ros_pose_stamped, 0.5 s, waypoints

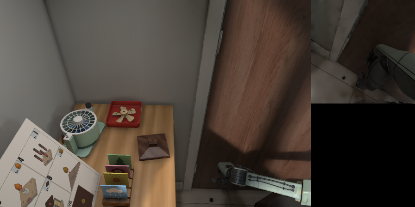R 411 -279 297, 0 0 -100, 0 -100 0, 18, tips 22 30 128, 23 82 130, 8 52 90, -13 48 79. Base. Camera 735 410 1426, 3 -76 -65, -100 -4 0
pose: {position: {x: 0.4105, y: -0.2792, z: 0.2971}, orientation: {x: 1.000, y: 0.000, z: 0.000, w: 0.000}}
gripper: {position: 0.0183}
thumb: {thumb_x: 0.0223, thumb_y: 0.0300, thumb_z: 0.1285}
index: {index_x: 0.0228, index_y: 0.0824, index_z: 0.1304}
middle: {middle_x: 0.0080, middle_y: 0.0524, middle_z: 0.0895}
ring: {ring_x: -0.0134, ring_y: 0.0483, ring_z: 0.0793}
base: {forward: 0.0000, left: 0.0000, turn_left: 0.000}

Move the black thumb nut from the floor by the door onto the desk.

pose: {position: {x: 0.4104, y: -0.2792, z: 0.1704}, orientation: {x: 1.000, y: 0.000, z: 0.000, w: 0.000}}
thumb: {thumb_x: 0.0222, thumb_y: 0.0302, thumb_z: 0.1285}
index: {index_x: 0.0230, index_y: 0.0819, index_z: 0.1299}
middle: {middle_x: 0.0080, middle_y: 0.0524, middle_z: 0.0889}
ring: {ring_x: -0.0134, ring_y: 0.0483, ring_z: 0.0792}
base: {forward: -0.0001, left: 0.0000, turn_left: 0.000}
